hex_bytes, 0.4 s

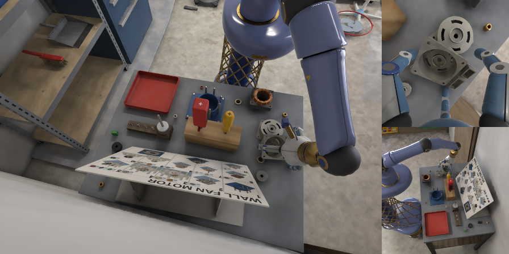R 271 645 225, -8 90 42, 100 9 -2, 123, tips 0 -67 146, 60 35 147, -62 36 146. Base. Camera 688, -4 90 43, 100 5 0

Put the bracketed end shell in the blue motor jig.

8038008027FA8C78083138007C88007C57D37FF82F7E48028047FF800
